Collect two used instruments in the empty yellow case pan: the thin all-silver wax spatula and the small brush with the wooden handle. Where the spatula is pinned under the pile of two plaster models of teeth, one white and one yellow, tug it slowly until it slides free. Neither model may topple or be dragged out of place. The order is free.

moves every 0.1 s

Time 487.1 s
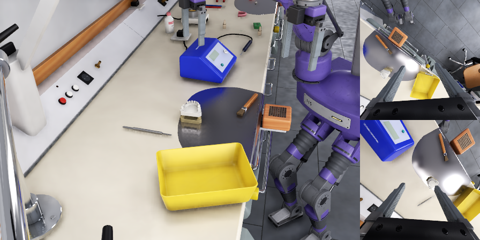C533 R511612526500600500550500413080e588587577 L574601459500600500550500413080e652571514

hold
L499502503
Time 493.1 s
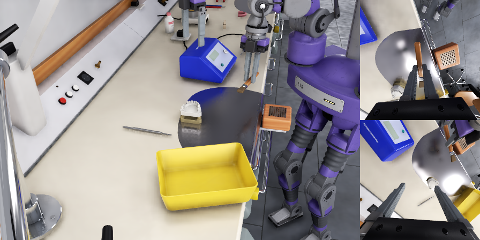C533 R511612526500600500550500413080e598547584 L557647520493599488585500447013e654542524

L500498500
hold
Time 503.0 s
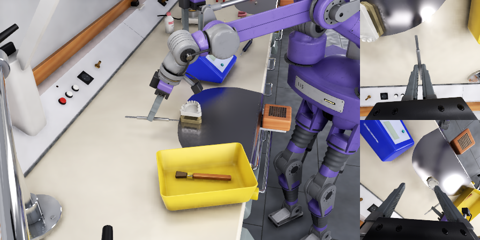C533 R511612526500600500550500413080e598548584 L477651476458591507483500401008e602581503

L519490467
L524490459500499500500
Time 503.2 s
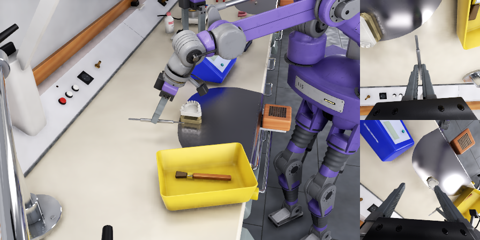C533 R511612526500600500550500413080e598548584 L481649470458591507483500401008e604579500

L526491455
L526492455
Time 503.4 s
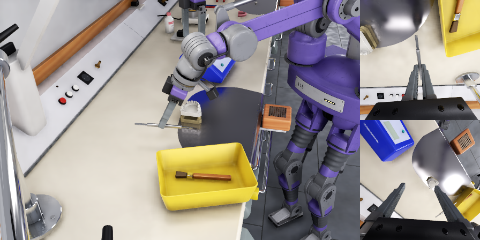C533 R511612526500600500550500413080e598548584 L488646458458591507484500401008e608576497

L526494457500499500500
L526498457
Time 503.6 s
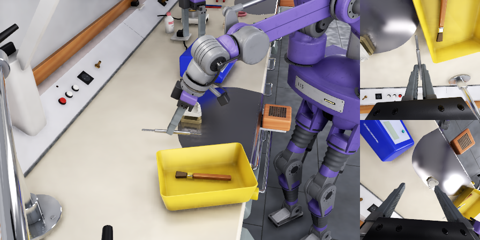C533 R511612526500600500550500413080e598548584 L494645449458591507484500401008e611574494

L527502455
L527504454500499500500
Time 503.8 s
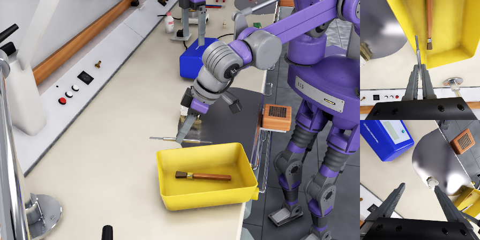C533 R511612526500600500550500413080e598548584 L498645442458591507485500401008e613574490

L526504456
L523506461
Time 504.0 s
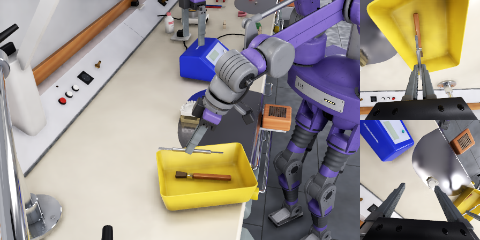C533 R511612526500600500550500413080e598548584 L506646429458590507486500401008e615575486

L519510466499499499500
L513519476
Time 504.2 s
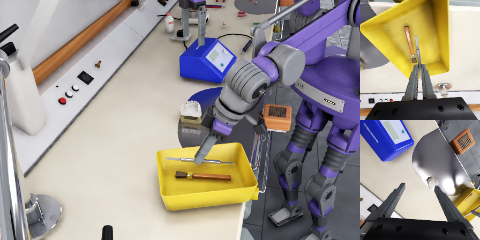C533 R511612526500600500550500413080e598548584 L510647424458591506486500401008e617576483

L508528486
L504532494500500500500
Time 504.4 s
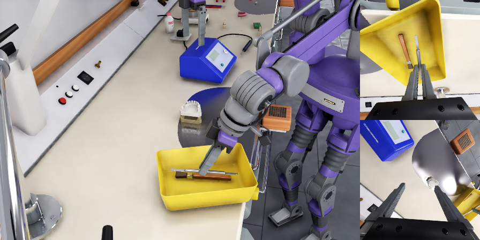C533 R511612526500600500550500413080e598548584 L512654419458591506486500401008e616578481

L502531497
L500525499
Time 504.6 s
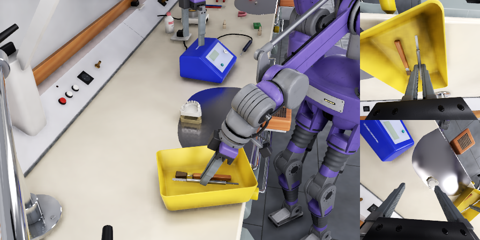C533 R511612526500600500550500413080e598548584 L513661418458591506486500401008e616580480

L500519500
L500512501
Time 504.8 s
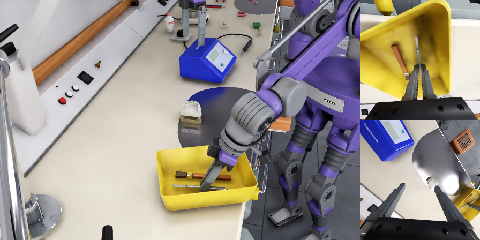C533 R511612526500600500550500413080e598548584 L513665418458591506486500401008e615582479

L500506500
hold
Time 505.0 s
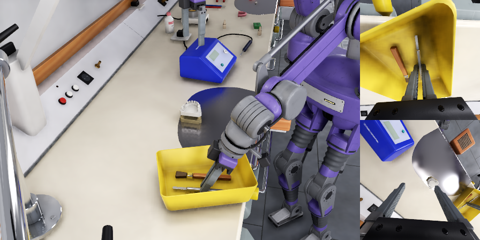C533 R511612526500600500550500413080e598548584 L513667418458591506486500401008e615582479

hold
hold
L500501500500500500514
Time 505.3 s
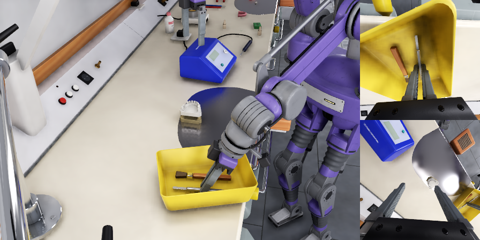C533 R511612526500600500550500413080e598548584 L513667418458591506486500401008e615582479

hold
hold
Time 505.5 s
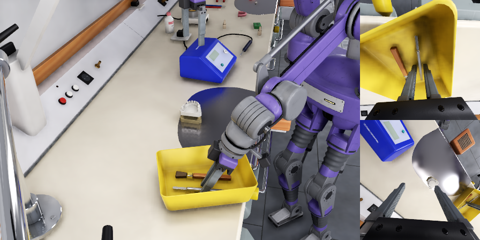C533 R511612526500600500550500413080e598548584 L513667418458591506486500401022e615582479

hold
L500497500
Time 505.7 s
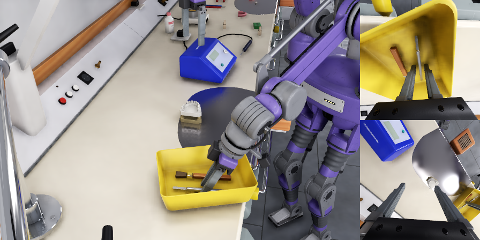C533 R511612526500600500550500413080e598548584 L513667418458591506486500401022e615582479

L500493500
L500485500
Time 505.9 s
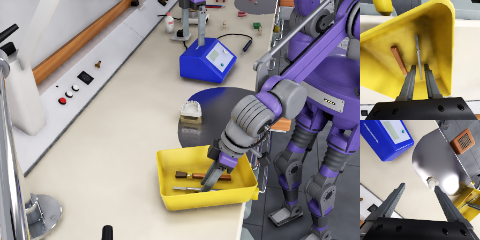C533 R511612526500600500550500413080e598548584 L513666418458591506486500401022e615582479

L500475500
L502466502500500500506
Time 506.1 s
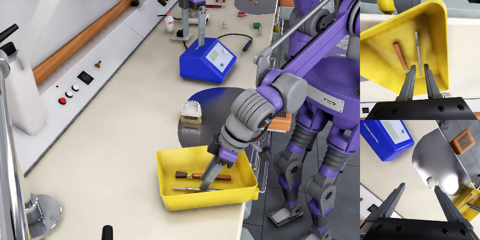C533 R511612526500600500550500413080e598548584 L513660418458591506486500401022e616580480

L506461504
L512462507500500500520
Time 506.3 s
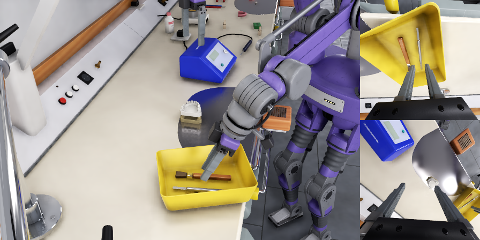C533 R511612526500600500550500413080e598548584 L514652419458591506486500401028e618576482

L518465511
L521470514500500500514
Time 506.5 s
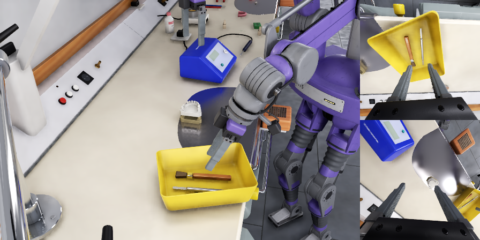C533 R511612526500600500550500413080e598548584 L518644421458591506486500401042e621570485

L522474516
L519479514500500500505
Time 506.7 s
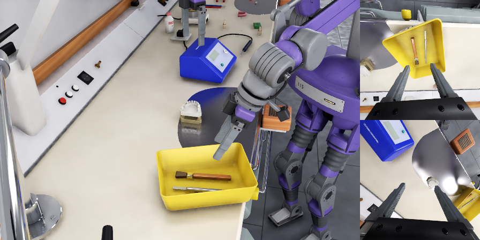C533 R511612526500600500550500413080e598548584 L521639424458591505486500401055e626564489

L514485510
L508492506
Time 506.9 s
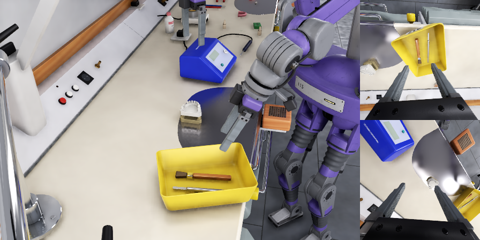C533 R511612526500600500550500413080e598548584 L526634427458591505487500401060e629560491

hold
hold
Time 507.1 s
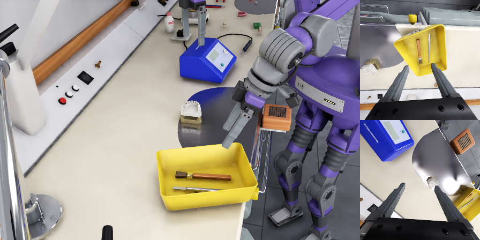C533 R511612526500600500550500413080e598548584 L527634428458591505487500401060e630559492

L500500500
hold
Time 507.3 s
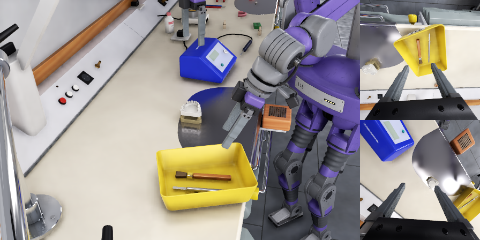C533 R511612526500600500550500413080e598548584 L527634428458591505486500401060e630559492

hold
hold
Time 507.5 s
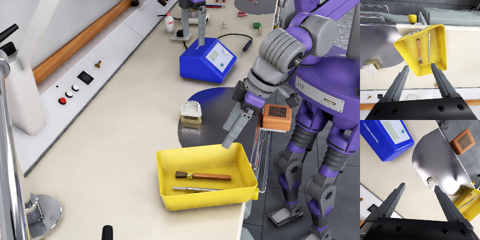C533 R511612526500600500550500413080e598548584 L527634428458591506486500401060e630559492

hold
hold
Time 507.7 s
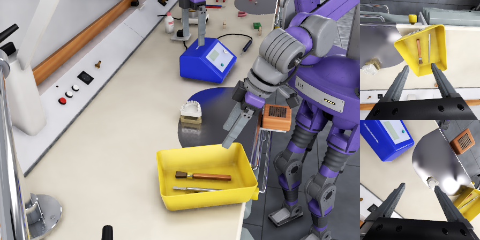C533 R511612526500600500550500413080e598548584 L527634428458591506486500401060e630559492

done
